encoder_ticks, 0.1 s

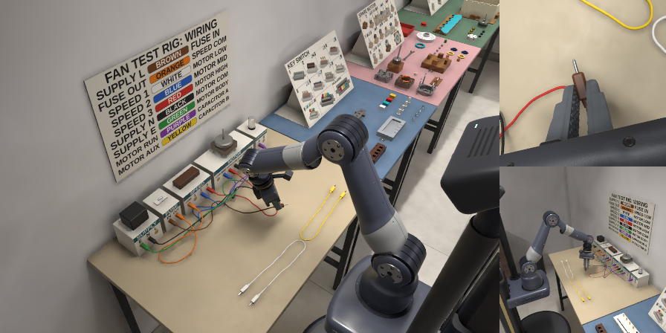R joints -1 40 84 -17 72 139, 478 -54 880, -25 -29 -92, -76 65 0, 11. Torso joints 448. Base. Camera -7 726 1906, 45 -58 -68, -79 -61 0
2034,2505,3006,1851,2866,3634,11,448,0,0,2048

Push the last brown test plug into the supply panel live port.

1933,2508,2974,1808,2838,3476,0,448,0,0,2048
